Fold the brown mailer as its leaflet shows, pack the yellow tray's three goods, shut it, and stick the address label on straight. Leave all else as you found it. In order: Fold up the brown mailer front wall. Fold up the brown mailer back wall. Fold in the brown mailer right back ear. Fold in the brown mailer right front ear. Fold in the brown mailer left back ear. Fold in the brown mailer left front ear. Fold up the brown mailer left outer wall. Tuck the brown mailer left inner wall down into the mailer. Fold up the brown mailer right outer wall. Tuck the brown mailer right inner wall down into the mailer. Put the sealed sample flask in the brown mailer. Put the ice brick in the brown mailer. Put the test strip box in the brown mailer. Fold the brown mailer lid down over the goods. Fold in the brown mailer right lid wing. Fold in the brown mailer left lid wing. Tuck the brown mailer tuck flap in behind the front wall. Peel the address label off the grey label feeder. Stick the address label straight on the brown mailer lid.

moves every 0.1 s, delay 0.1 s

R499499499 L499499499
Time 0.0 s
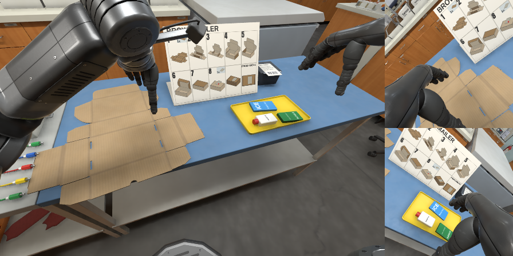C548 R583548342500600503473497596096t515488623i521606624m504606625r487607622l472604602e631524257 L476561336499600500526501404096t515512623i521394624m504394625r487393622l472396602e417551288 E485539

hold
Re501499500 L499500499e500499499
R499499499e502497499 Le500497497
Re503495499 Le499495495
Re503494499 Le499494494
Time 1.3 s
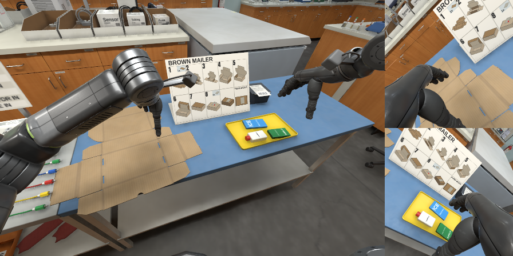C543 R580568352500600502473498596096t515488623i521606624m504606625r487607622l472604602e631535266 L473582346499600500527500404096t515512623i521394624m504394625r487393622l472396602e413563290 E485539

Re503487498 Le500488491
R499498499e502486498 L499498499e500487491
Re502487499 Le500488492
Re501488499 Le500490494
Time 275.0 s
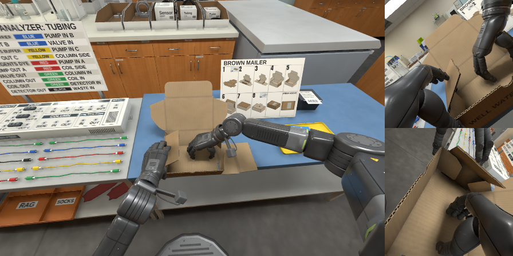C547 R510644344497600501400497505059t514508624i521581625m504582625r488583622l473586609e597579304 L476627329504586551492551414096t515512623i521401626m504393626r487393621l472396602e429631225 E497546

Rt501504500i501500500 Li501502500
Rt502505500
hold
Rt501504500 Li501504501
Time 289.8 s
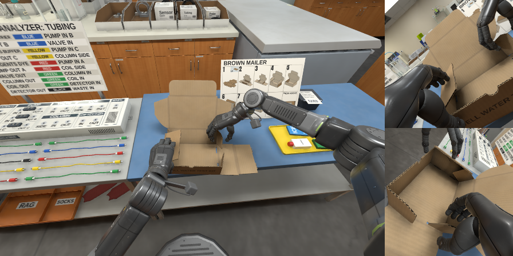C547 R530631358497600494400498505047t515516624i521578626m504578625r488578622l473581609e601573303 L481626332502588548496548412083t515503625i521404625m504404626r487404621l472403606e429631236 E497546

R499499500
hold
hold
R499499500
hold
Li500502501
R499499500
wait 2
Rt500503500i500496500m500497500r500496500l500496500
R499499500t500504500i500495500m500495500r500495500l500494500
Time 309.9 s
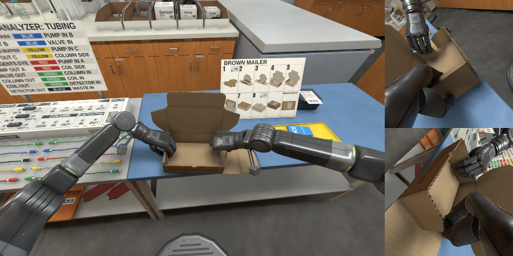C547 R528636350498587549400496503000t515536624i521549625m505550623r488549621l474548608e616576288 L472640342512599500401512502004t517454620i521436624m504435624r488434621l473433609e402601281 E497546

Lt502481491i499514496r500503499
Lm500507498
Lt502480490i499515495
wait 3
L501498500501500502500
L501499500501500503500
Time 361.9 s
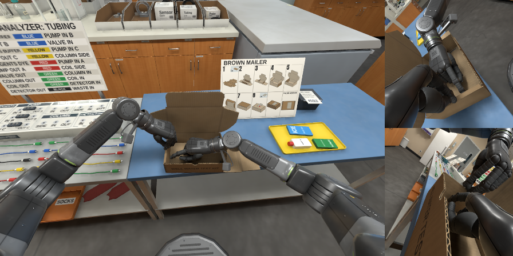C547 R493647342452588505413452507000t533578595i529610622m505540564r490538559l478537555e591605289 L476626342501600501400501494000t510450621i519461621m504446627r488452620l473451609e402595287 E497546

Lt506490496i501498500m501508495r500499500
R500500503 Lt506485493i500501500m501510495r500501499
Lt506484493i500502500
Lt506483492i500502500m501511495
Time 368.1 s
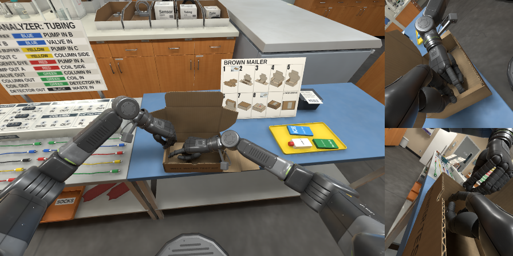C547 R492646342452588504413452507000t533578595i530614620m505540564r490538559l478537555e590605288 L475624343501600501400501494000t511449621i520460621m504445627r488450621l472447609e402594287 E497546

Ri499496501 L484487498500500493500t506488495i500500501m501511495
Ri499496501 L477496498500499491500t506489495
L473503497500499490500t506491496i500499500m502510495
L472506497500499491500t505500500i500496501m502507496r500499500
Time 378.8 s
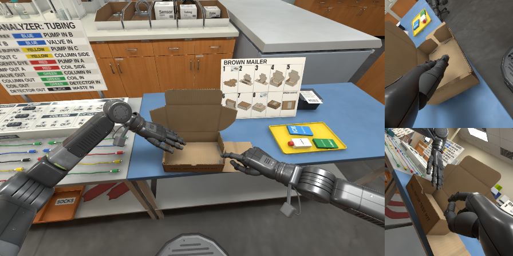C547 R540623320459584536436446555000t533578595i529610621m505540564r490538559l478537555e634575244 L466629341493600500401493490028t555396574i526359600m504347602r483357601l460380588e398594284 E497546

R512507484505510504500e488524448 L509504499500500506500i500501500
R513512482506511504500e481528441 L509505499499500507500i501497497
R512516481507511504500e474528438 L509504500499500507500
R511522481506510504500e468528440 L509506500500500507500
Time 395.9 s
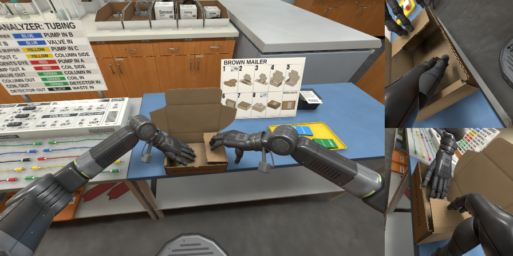C547 R530628337478597512414475544094t515490623i521594627m504604625r488604622l472602603e620589272 L477646338483598502402483488030t555396574i526356597m504347602r482355597l460379588e406601285 E497546

R499505505497492495500i500498500
R499505505497491494500i500499500
R500504506498490493500i500501500 Ll500501501
R501504506498490493500i500500501 Ll500498497
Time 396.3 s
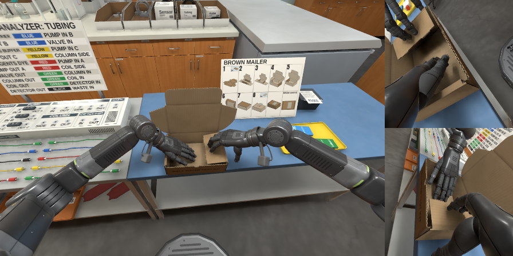C547 R530629338483598507409481536094t515490623i521593627m504604625r488604622l472602603e618589276 L477646338483598502402483488030t555396574i526356597m504347602r482355597l460379588e406601285 E497546

R501504506498490493500t500502501m500498500r500498500l500500501 Lm503515515
R500504506498491494500i500501500
R499505506498491494500i500502500l500499501 Lm503516515
R499505506498491494500t500502501i500504499r500497500 Lm503514514
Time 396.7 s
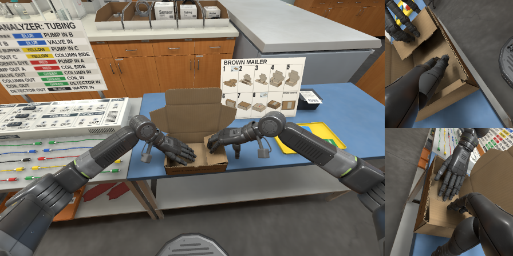C547 R531631340491600503403491522092t515492624i521595627m504602625r488602622l472602603e613589283 L477646338483598502402483488030t555396574i526356597m504346602r482355597l461379588e406601285 E497546

R498505505499492494500t500507501i500504499m500498500l500497502
R498505505499492494500t500514502i500499500m500496500
R499506505500492495500t500522503i500494501m500494501r500496500l500496502
R499505504500493496500t501529501i499487502m500492501 Lm502515514
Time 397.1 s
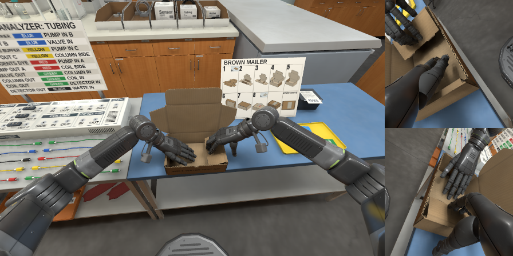C547 R531633342498600501401498510076t515506627i521594628m504598625r488599622l472599605e609589288 L477646338483598502402483488030t555396574i526356597m505346601r482355597l461379588e406601285 E497546

R500506504500494496500t500515500i500494501m500496501
R500505504500494496500t500501499i500500499m500499500l500499501
R501505504500494497500t499488499i500505498m500502499r500498500l500498501
R501506503500494498500t499483499i500508498m500503500 Lm503516514
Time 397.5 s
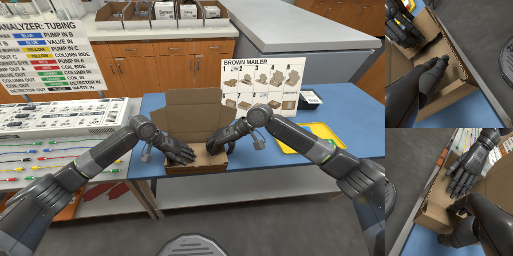C547 R531635343502600501400502502060t515516627i521588629m504595626r488596622l472596607e606589291 L477646338483598502402483488030t555396574i526356597m504346601r482355597l461379588e406601285 E497546

R501506503500495498500t500488499i500507498m500502500r500497500l500499501
R500504502i500505498m500501500 Lm503517514
R500501501500499499500i500504498 Lm503517515
Lm503516515
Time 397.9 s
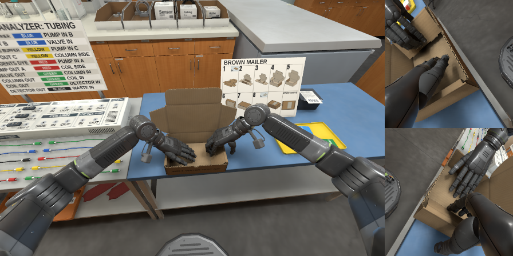C547 R531636344504600501400504497075t515504626i521591628m504597626r488594622l472595607e604589292 L477646338483598502402483488030t555396574i526356597m504347601r482355597l461379588e406601285 E497546

Ri500504498 Lm503515514
Ri500503498
Ri500503498 Lm503516515
Ri500503498
Ri500503498 Ll500501501
Ri500503498 Lm503518517l499498497
Ri500503498
Ri500503498
Ri500503498
Ri500503498
Ri500503498 Lm503517515
Ri500503498
Ri500503498
Ri500503498
Ri500503498
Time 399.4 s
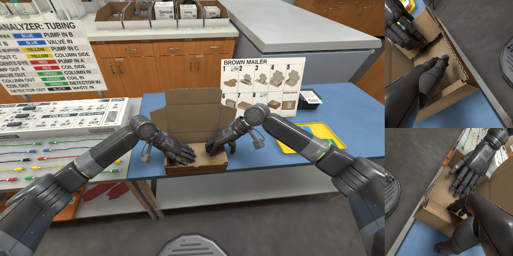C547 R531636344504600501400504497075t515504626i521592628m504597626r488594622l472595607e604589292 L477646338483599502402483488030t555396574i526356597m504346602r482355597l461380589e406601285 E497546

Ri500503498
Ri500503498
Ri500503498 Lm502516515
Ri500503498
Ri500503498
Ri500503498 Ll500501501
Ri500503498 Ll500498497
Ri500503498
Ri500503498
Ri500503498 Lm503517515
Ri500503498
Ri500503498
Ri500503498
Ri500503498
Ri500503498 Lm503516515
Ri500503498
Ri500503498
Ri500503498
R500501500i500503498
R499502500500499500500i500503498
R497504501i500503498
R495505501500499501500i500503498
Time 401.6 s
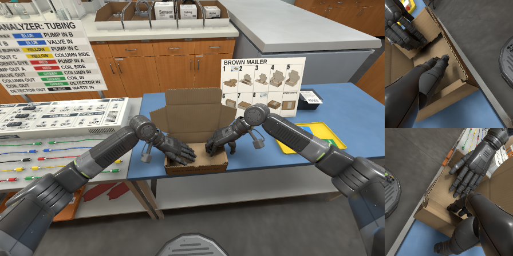C547 R531637344504600501400504497075t515504626i520592628m504597626r488593622l472595607e604590292 L477646338483599502402483488030t555396574i526356597m504346602r482355597l461379588e406601285 E497546

R495505501500499501500i500503498
R498504501500498501500i500504498
R500504501500498501500i500504498
R502503500
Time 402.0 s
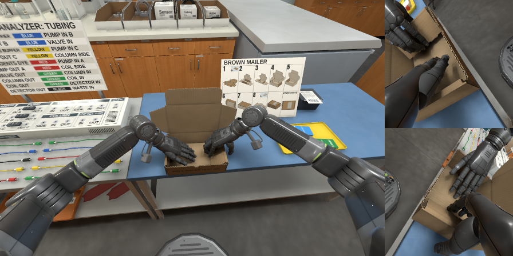C547 R529638344502600501400502495075t515504626i520591628m504597626r488593622l472595607e603591292 L477646338483599502402483488030t555396574i526356597m504346602r482355597l461379588e406601285 E497546

R502503500500499501500i501503498 Ll500501501
R503503500i501503499 Ll499498497
R504503500500500501500i501503499 Lm502517515
R504502500500500501500i500503499
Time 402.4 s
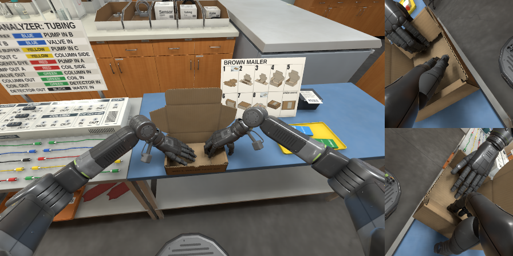C547 R530640344501600501400501493075t515504626i520592628m504597626r488593622l472595607e603591292 L477646338483599502402483488030t555396574i526356597m505346602r482355597l461380589e406601285 E497546

R505501500500500502500i500503499
Ri500503499
R503500501i501502499 Ll500498497
R502500501i501502499
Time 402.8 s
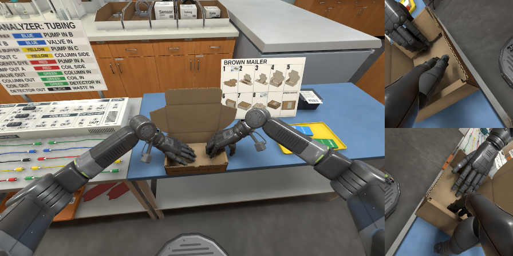C547 R531640344499600501400499494076t515504626i520593628m504597626r488593622l472595607e604592290 L477646338483599502402483489030t555396574i526356597m504347602r482355597l460379588e406601285 E497546

R503499500499500501500i500502499
R502499500i500502499
R502499500500500501500i500502499
R501499500500500502500i500502499
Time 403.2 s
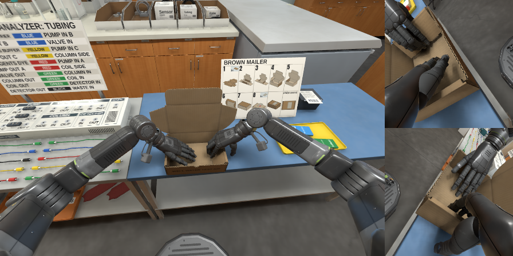C547 R532640344498600500400498494076t515504626i521593628m504597626r488593622l472595607e604592290 L477646338483599502402483489030t555396574i526356597m504347602r482355597l461380588e406601285 E497546

R501499500500500503500i500502499
R501499501500500503500i500502499
R501500501500500503500i500502499
R501500500500500503500i500502499 Lm503516515
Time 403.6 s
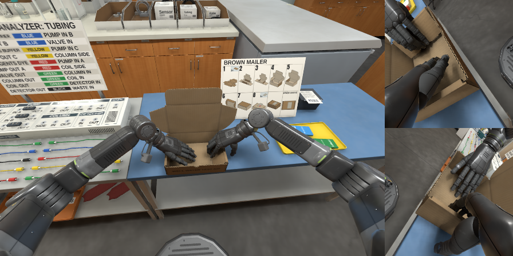C547 R532640344494600500400494494076t515504626i521593628m504597626r488593622l472595607e605592289 L477646338483599502402483489030t555396574i526356597m504347602r482355597l461380588e406601285 E497546

R501500500500500504500i500502499
R501499500500500504500i500502499
R501499500499500504500i500502499
R501499500499500503500i500502499 Lm502517516
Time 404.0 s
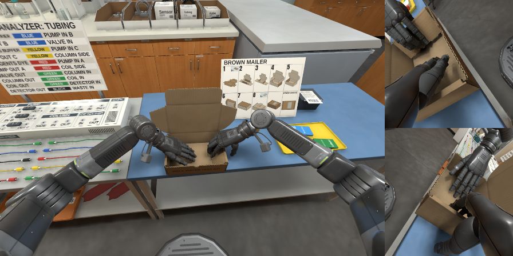C547 R532640344489599500401489493076t515504626i520593628m504597626r488593622l472595607e606593288 L477646338483599502402483488030t555396574i526356597m504346602r482355597l461380588e406601285 E497546

R501499500500500503500i500502499
Ri500502499
R500500500500500501500i500502499
Ri500502499
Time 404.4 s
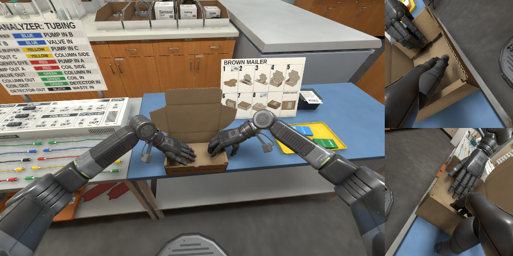C547 R532640344485599500401485494076t515504626i520593628m504597626r488593622l472595607e606593287 L477646338483599502402483489030t555396574i526356597m504347602r482355597l461379588e406601285 E497546

Ri500502499
R500499500i501502499
Ri501502499
Ri500502499
Ri500502499
Ri500502499
Ri500502499
Ri500502499
Ri500502499
Ri500502499
Ri501502499
Ri501502499
Ri500502499 Ll500501501
Ri500502499 Lm503517515
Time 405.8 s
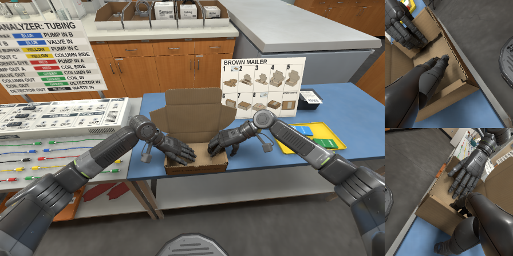C547 R532640344485599499401485494076t515504626i521593628m504597626r488593622l472595607e606593287 L477646338483599502402483489030t555396574i526356597m504346602r482355597l461379588e406601285 E497546

Ri500502499 Ll499498497
Ri500502499
Ri500502499 Ll499496495
Ri500502499
Ri500502499
Ri500502499
Ri501502499
Ri501502499
Ri500502499
Ri500502499
Ri500502499
Ri500502499
Ri500502499 Lm502516515
Ri500502499
Ri500502499
Ri500502499
Ri501502499
Ri501502499
Ri500502499
Ri500502499
Ri500502499 Ll500501501
Ri500502499 Ll500498497
Ri500502499
Ri500502499 Lm502517515
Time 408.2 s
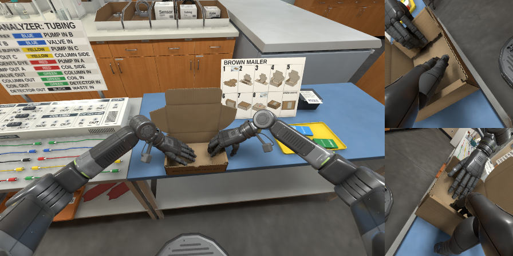C547 R532640344485599499401485494076t515504626i520593628m504597626r488593622l472595607e606593287 L477646338483599502402483489030t555396574i526356597m504346602r482355597l461380588e406601285 E497546

R500500500500500499500i500502499
R499500500500500497500i500502499
R497500500501500495500i501502499
R497500500501500494500i501502499
R497501500500500494500i500503499e498494507
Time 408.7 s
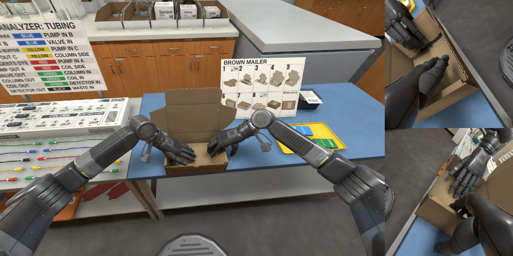C547 R532640344490600500401490494076t515504626i521592628m504597626r488593622l472595607e605593288 L477646338483599502402483489030t555396574i526356597m504347602r482355597l461379588e406601285 E497546

R498501500500500494500
R498500501500500495500
R499500500500500497500 Lm503516515
hold
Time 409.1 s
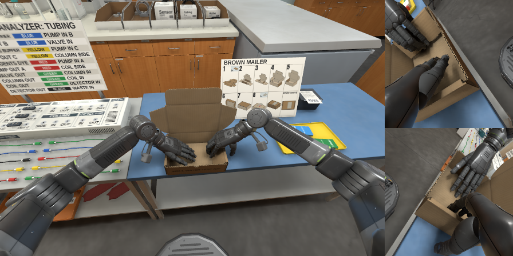C547 R531640344497600500400497494076t515504626i520592628m504597626r488593622l472595607e604591290 L477646338483599502402483489030t555396574i526356597m504347602r482355597l461379588e406601285 E497546

R500500500
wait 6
Ll500501501
Ll499498497
Lm503517516
hold
hold
hold
hold
Ll500498497
Lm502517515
hold
hold
hold
Ri501503499
Ri501503499
Ri500503499
hold
hold
hold
hold
Ri500503499
hold
hold
hold
Ri500503499
Lm503516514
hold
hold
Ri500503499
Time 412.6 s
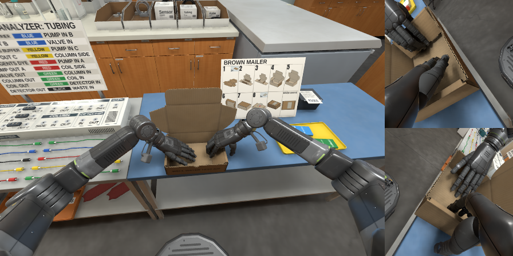C547 R531640344497600500400497494076t515504626i520592628m504597626r488593622l472595607e604591290 L477646338483599502402483489030t555396574i526356597m504346601r482355597l461379588e406601285 E497546

Lm502516515
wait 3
R499498500i501505498
R498496500500500499500t500497500i501507498m500501500r500502500l500501499
R496495500500500498500t500492500i501509498m500503500r500506500l500504498
R494495500500500496500t500489499i500509498m500504500r500508500l500505498 Lm503517516l500501501
Rl501503499 Ll499498497
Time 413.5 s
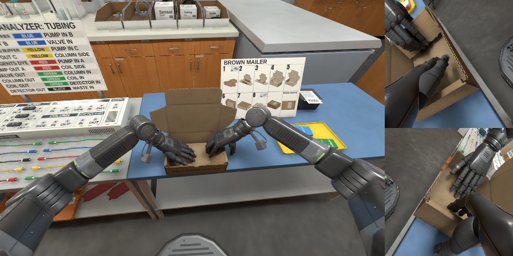C547 R530639344498600500400498494085t515499626i521598627m504599626r488597622l472597606e604590292 L477646338483599502402483489030t555396574i526356597m504346601r482355597l461379588e406601285 E497546

R497498500i500502499l500502499
hold
Rt500501500i500503499m500498500r500497500l500498501
Rt500504500m500496500r500495500l500496502
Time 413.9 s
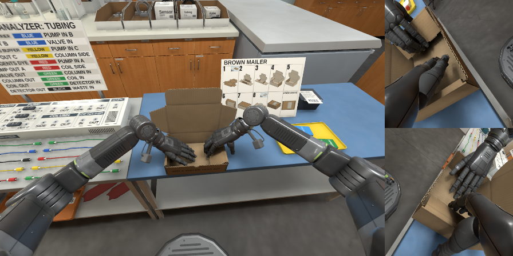C547 R529638344501600500400501494093t515493625i521600626m504601626r488601622l472599605e603590292 L477646338483599502402483488030t555396574i526356597m505346602r482355597l460379588e406601285 E497546

Rm500496500 Ll500498497
Rt500503500m500501500r500495500
Rt500503500m500501500
Ri500499500m500499500r500499500l500502499 Lm502517516
Rt500506501i500498501m500497500r500499500
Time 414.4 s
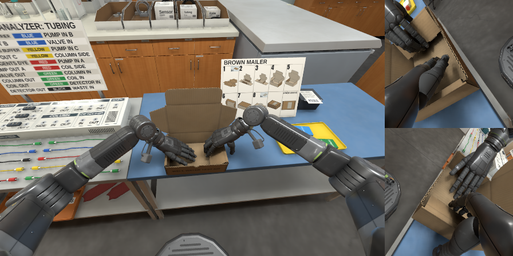C547 R529638344501600500400501494089t515498625i521602625m504601625r488596621l472595607e603590292 L477646338483599502402483488030t555396574i526356597m505346602r482355597l461380588e406601285 E497546

Ri500498501m500496500
Lm502517515
Rt500502500r500498500l500501499 Lm502516515
hold
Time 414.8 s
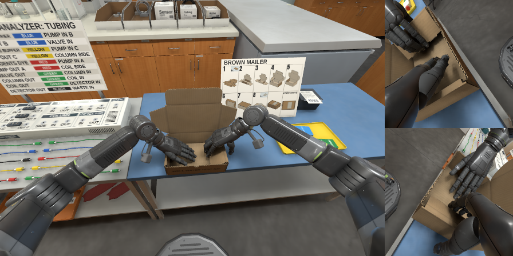C547 R529638344501600500400501494081t515504626i521599626m504599625r488596621l473595607e603590292 L477646338483599502402483489030t555396574i526356597m504347602r482355597l461380588e406601285 E497546

Lm502517515
Rt500501500i500499500m500497500 Lm502517515
Rl499503499
Rr500499500
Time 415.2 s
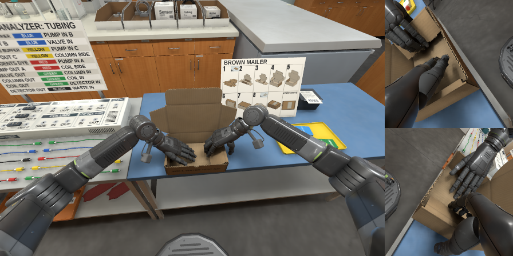C547 R529638344501600500400501494078t515505626i521598627m504598625r488595621l473593608e603590292 L477646338483599502402483489030t555396574i526356597m504347602r482355597l461380588e406601285 E497546

Rt500501500r500499500l499502499
Rm500499500
Rm500499500
Rr500499500
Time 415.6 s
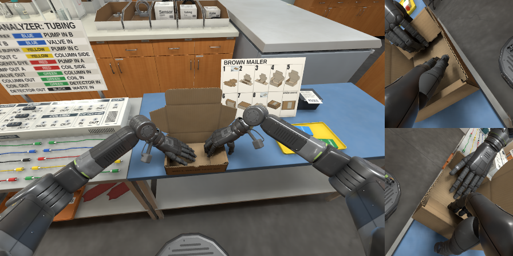C547 R529638344501600500400501494076t515505626i521596627m504596625r488594621l472595607e603590292 L477646338483599502402483489030t555396574i526356597m504347602r482355597l461380588e406601285 E497546

Rm500499500
Ri500501499
hold
hold
Rt500501500 Lm502516515
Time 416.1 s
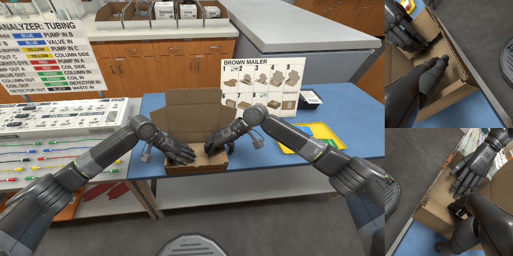C547 R529638344500600500400500494075t515506626i521595627m504595625r488593621l472595607e603590292 L477646338483599502402483489030t555396574i526356597m504347602r482355597l461379588e406601285 E497546

hold
hold
Rm500499500l500499501
Ri500502499r500499500
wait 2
Ri500502499
